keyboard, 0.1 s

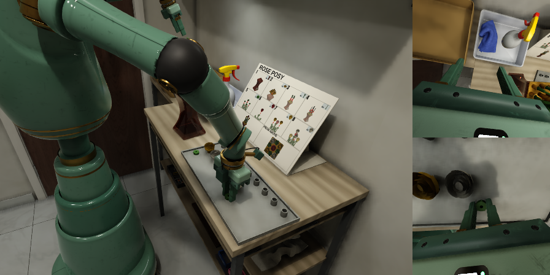R 77 573 580, -1 100 -1, 57 0 -82, 21. L -118 232 1295, 34 93 16, 42 0 -91, 70. Base. Camera 1393, 1 53 84, 100 -1 0

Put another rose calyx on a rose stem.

R> r5 x21
